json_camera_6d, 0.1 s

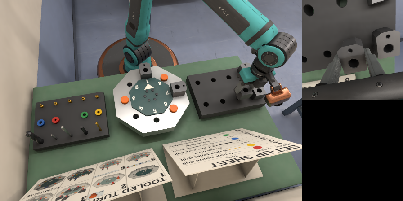R 373 -47 797, -2 47 88, 98 -17 12, 45. Camera 777, 3 -47 -88
{"arm": {"position": [0.373, -0.047, 0.797], "rotation": [-0.208, -0.866, 0.455, 0.978, -0.174, 0.116], "gripper": 0.045}}

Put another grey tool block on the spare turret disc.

{"arm": {"position": [0.361, -0.067, 0.753], "rotation": [-0.242, -0.857, 0.455, 0.970, -0.200, 0.139], "gripper": 0.036}}
